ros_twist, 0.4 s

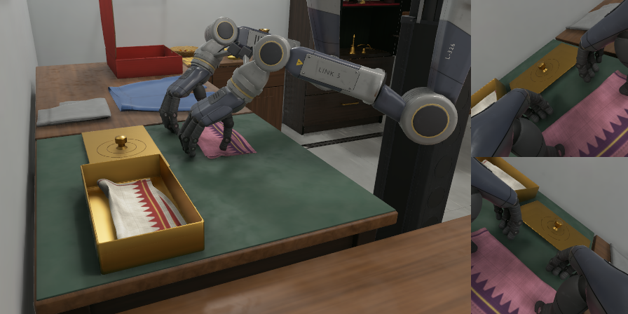R 442 -217 16, 1 15 -99, 100 9 3, 52, tips 15 15 124, 21 81 126, 4 82 125, -13 82 122, -28 84 109. L 454 -87 16, -2 -16 -99, -95 31 -3, 52, tips 15 -14 124, 21 -81 125, 4 -82 125, -13 -82 122, -28 -85 109. Base. Camera 804 658 359, -45 -80 -41, -88 48 1

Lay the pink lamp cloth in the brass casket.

right_twist: {linear: {x: -0.029, y: 0.001, z: 0.000}, angular: {x: 0.00, y: 0.00, z: 0.00}}
right_gripper: {position: 0.056}
right_thumb: {thumb_x: 0.003, thumb_y: -0.004, thumb_z: 0.001}
right_index: {index_x: 0.000, index_y: 0.000, index_z: 0.000}
right_middle: {middle_x: 0.000, middle_y: 0.000, middle_z: 0.000}
right_ring: {ring_x: 0.000, ring_y: 0.000, ring_z: 0.000}
right_little: {little_x: 0.000, little_y: 0.000, little_z: 0.000}
left_twist: {linear: {x: -0.030, y: 0.004, z: 0.000}, angular: {x: 0.00, y: 0.00, z: 0.00}}
left_gripper: {position: 0.056}
left_thumb: {thumb_x: -0.001, thumb_y: 0.003, thumb_z: -0.001}
left_index: {index_x: 0.000, index_y: 0.000, index_z: 0.000}
left_middle: {middle_x: 0.000, middle_y: 0.000, middle_z: 0.000}
left_ring: {ring_x: 0.000, ring_y: 0.000, ring_z: 0.000}
left_little: {little_x: 0.000, little_y: 0.000, little_z: 0.000}
cmd_vel: {linear: {x: 0.000, y: 0.000}, angular: {z: 0.000}}
